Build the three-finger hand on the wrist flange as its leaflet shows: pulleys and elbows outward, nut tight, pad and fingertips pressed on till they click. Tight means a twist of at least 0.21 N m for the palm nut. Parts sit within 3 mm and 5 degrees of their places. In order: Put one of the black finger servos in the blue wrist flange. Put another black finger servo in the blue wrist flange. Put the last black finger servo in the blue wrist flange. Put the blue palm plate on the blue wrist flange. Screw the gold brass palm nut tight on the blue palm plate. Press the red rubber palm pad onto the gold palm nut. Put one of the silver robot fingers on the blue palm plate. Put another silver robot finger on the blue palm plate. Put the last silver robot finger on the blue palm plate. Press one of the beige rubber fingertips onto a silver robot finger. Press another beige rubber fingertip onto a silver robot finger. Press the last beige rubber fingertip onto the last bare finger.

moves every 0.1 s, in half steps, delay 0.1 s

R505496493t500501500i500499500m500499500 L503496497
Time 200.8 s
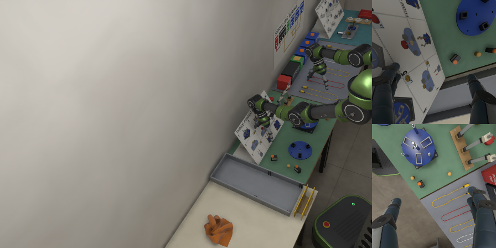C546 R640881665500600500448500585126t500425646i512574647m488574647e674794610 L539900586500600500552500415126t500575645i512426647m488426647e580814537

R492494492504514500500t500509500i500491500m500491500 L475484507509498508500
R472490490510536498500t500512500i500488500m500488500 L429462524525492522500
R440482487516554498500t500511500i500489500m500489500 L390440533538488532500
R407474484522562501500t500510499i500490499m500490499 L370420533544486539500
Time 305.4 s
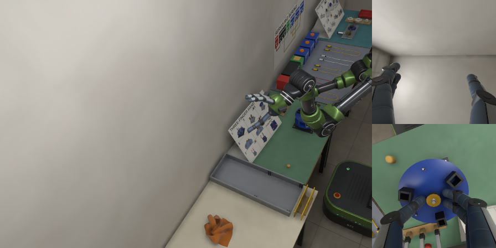C546 R617919633499600498436498424032t500475646i512524647m488525647e689835625 L511724463409488461494598483126t500575645i512426647m488426646e593793501

R504500502506348500500
R503500500504348502500
R503500500503348503500
R503500500503352503500
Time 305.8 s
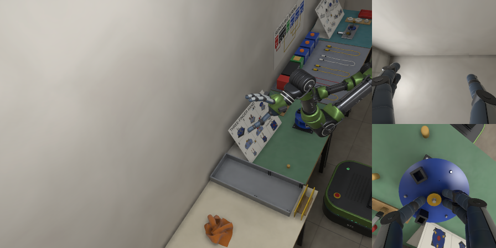C546 R617918633500600499516499401032t500475646i512524646m488523647e703841624 L511724464409487461494598483126t500575645i512426647m488426646e593793501

R503500500503358503500
R499498501503376506500
R497496503503416506500
hold
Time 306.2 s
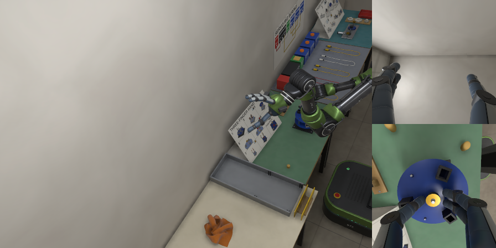C546 R618919633502600500582498443032t500475646i512525646m488524647e716844626 L511724464409487461494598483126t500575645i512426647m488426646e593793501

hold
hold
hold
Rt500503500i500499500m500498500
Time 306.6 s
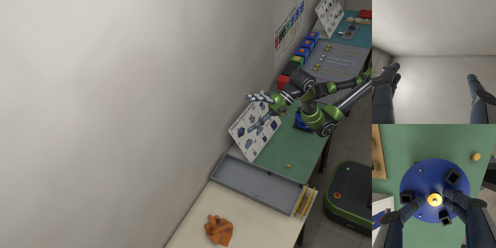C546 R617919633500600501592500460033t500475646i512525646m488525647e718844627 L511724464409488461494598483126t500575645i512426647m488426646e593793501

Rt500506500i500495500m500494500
hold
Rt500506500i500495500m500494500
Rt500506500i500495500m500494500
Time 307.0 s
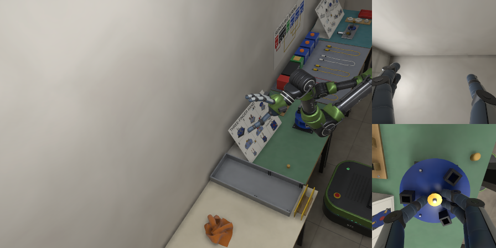C546 R617919633500600501592501460023t500480646i512521646m488520647e718844627 L511724464409487461494598483126t500575645i512426647m488426646e593793501

Rt500501500i500495500m500494500
Rt500503499i500499500m500498499
Rt500508497i500496499m500495498
Rt500513495i500493497m500492497
Rt500515494i500491496m500490496
hold
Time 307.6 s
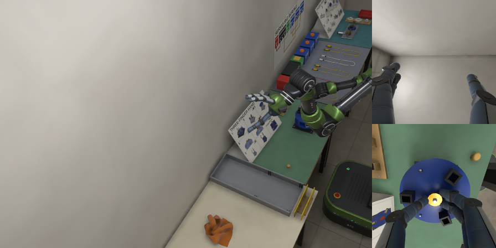C546 R617919633500600501592501460018t500482646i512518647m488517647e718844627 L511724464409488461494598483126t500575645i512426647m488426646e593793501

R506498500499530499500i500491497m500489496
R506498500497570500500
R506498500497608500500
R506498500500632500500
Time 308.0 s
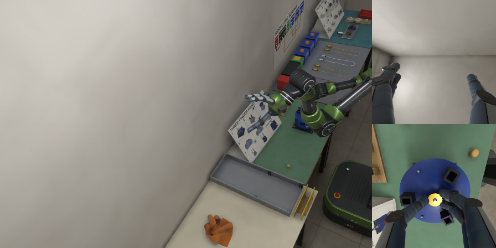C546 R617919634500600500585500447017t500483645i512517646m488516647e716844626 L511724464409488461494598483126t500575645i512426647m488426646e593793501

R506498500501644501500
R506498500503650500500
R507498499503652500500
R506498497501654499500
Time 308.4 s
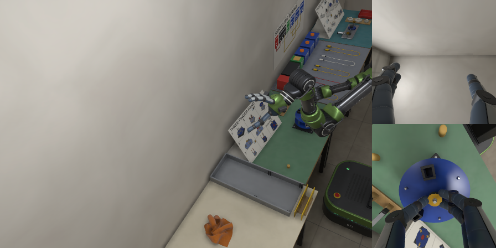C546 R617919634499600499525499403017t500482645i512517646m488516646e706841625 L511724464409488461494598483126t500575645i512426647m488426646e593793501

R506498497500652497500
R504498499499652499500
R504498499499652499500
R504498499499652499500
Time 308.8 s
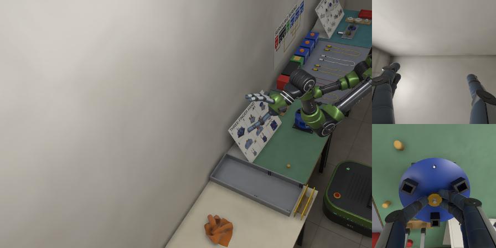C546 R617919634498600499442498418017t500482645i512517646m488516646e691836624 L511724464409487461494598483126t500575645i512426647m488426646e593793501

R503498497499652499500
R503498497497652497500
R503498497497652497500
R501498499496652498500
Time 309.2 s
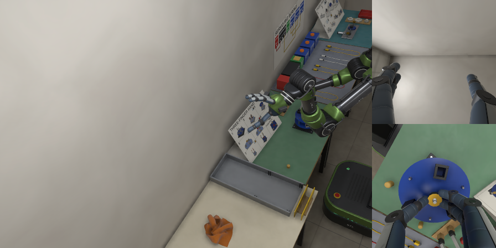C546 R618919633498600501401498490016t500482645i512517646m488516646e682831628 L511724464409487461494598483126t500575645i512426647m488426646e593793501

R501498499497652500500
R501498499497652500500
R501498499497654500500
R500496500496654501500
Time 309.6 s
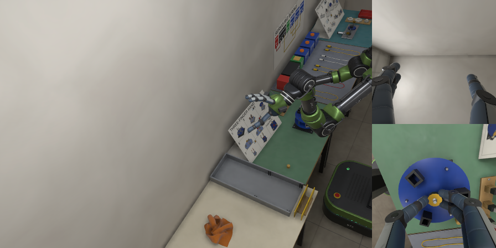C546 R618919633499600502427498568016t500482645i512517646m488516646e686833633 L511724463409487461494598483126t500575645i512426647m488426646e593793501

R501496501497654503500
R501498501497652503500
R501498501497652503500
R501498501497652503500
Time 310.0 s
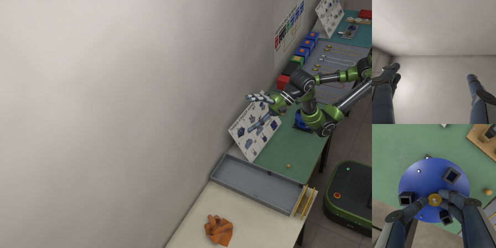C546 R617919633501600502505498600016t500482645i512517646m488516646e700839633 L511724463409487461494598483126t500575645i512426647m488426646e593793501

R503498503500650503500
R503498503500642503500
R503498503500628503500
R503496503500588506500
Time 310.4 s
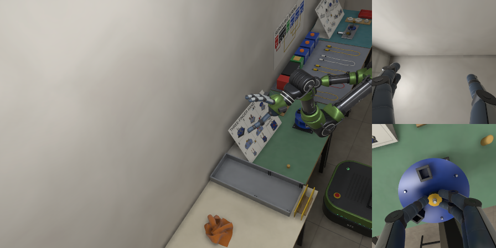C546 R617919633502600501578498562016t500482645i512517646m488516646e713843630 L511724463409488461494598483126t500575645i512426647m488426646e593793501

hold
hold
hold
hold
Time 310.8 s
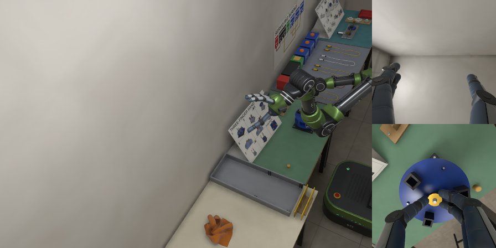C546 R617919633500600499596500528016t500482645i512517646m488516646e718844628 L511724464409488461494598483126t500575645i512426647m488426646e593793501

Rm500491497
Rt500507498i500496499m500496499
Rt500499500i500501500m500501500
R504498502t500498500i500502500m500501500
Rt500497500i500503500m500503500
Rt500497500i500504500m500504500
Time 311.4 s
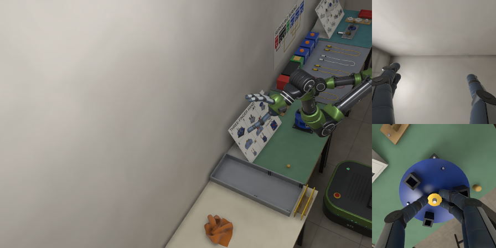C546 R617919633500600500596500528020t500480646i512518646m488517647e718844628 L511724464409487461494598483126t500575645i512426647m488426646e593793501

Rt500495500i500507500m500507500
Ri500508501
Ri500508501
hold
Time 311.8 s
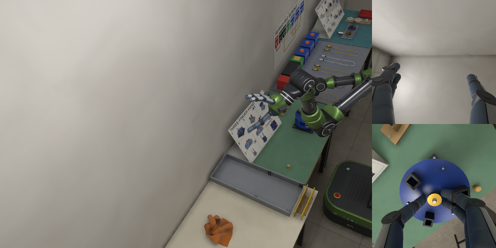C546 R617919633500600500596500528030t500476646i512522646m488523647e718844628 L511724464409488461494598483126t500575645i512426647m488426646e593793501

Ri500506501
R506500500500474500500
R506500500500434500500i500506501
R504500502501396499500
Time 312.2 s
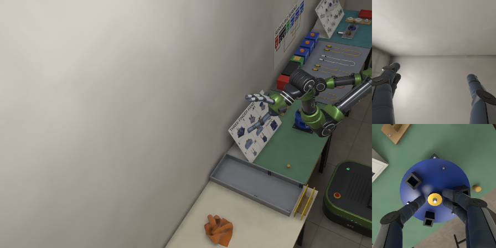C546 R617918633500600500595500531033t500475646i512525646m488525647e718844628 L511724463409488461494598483126t500575645i512426647m488426646e593793501

R504500502500370500500
R501500501497356500500i500501500
R503500500497350500500i500496499
R501500499497348500500m500504501
